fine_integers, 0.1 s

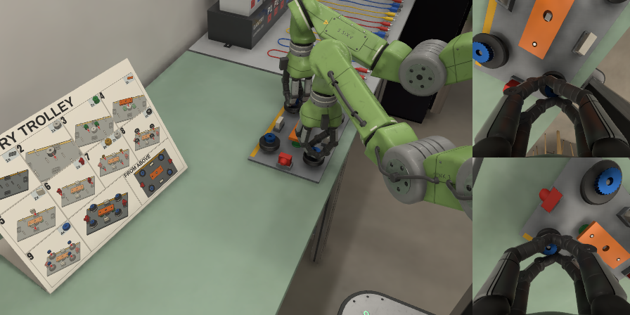R 522 -282 56, 1 0 -100, -65 76 0, 0, tips 20 -3 143, 18 4 145, -18 9 149, -18 0 142. L 406 -108 56, 1 0 -100, -88 -48 -1, 0, tips 20 -3 143, 18 -11 148, -18 2 143, -18 9 147. Base. Camera 235 685 785, 31 -65 -69, -90 -44 0
52205,-28187,5575,-10814,29406,0,0,1977,-290,14293,1842,420,14483,-1842,853,14859,-1842,-15,14249,40601,-10807,5576,-27026,15952,-125,0,2046,-276,14317,1842,-1129,14827,-1842,245,14331,-1842,884,14718,0,0,0

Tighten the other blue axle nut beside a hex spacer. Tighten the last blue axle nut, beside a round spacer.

52185,-28487,4807,-10978,29461,-3,1277,1877,-1690,14694,1842,1720,14683,-1842,1653,14659,-1842,-1715,14649,40589,-10821,5450,-27022,15970,-80,58,1800,-863,14011,1842,1420,13528,-1842,1473,13614,-1842,-1319,13530,2,2,1
